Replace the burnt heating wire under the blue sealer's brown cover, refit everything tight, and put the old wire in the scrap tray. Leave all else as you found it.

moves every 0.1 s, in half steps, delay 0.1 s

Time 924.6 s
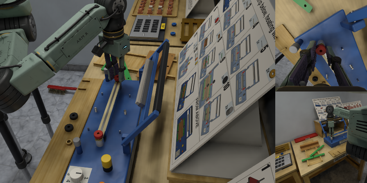C540 R478638434500600499578500437022e411612384

R500500500500498500513
hold
hold
hold
hold
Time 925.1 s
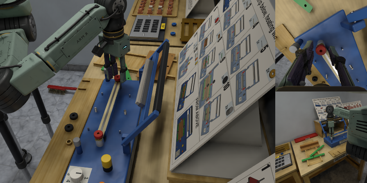C540 R478638434500600499578500437036e411612384

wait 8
R500500500500492500500
R500500500500468500500
R500500500500446500500
R500500500500438500500
R500500500500438500500
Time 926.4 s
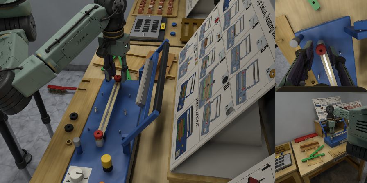C540 R477638434500600499592500462036e412614384

R500500500500440500500
R500500500498450500500
R500500502500472500500
R500500502500492500500
hold
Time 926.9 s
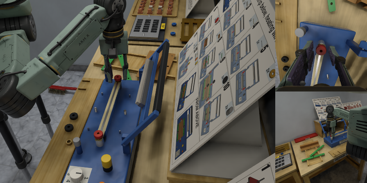C540 R477638434500600499600500502036e413617385

hold
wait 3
R498500498500500500464
hold
R500500500
hold
